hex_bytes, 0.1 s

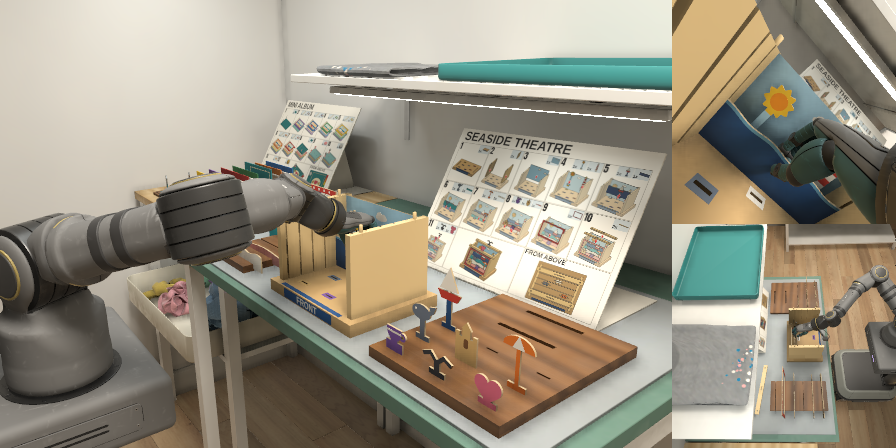R 46 367 1005, 27 94 22, 77 -35 53, 3, tips 11 33 104, 18 49 106, 3 47 106. Base. Camera 445, -1 29 96, 100 2 0

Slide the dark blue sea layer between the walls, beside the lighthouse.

800800800800800800F7E80080080080080080080081B7FE800800800
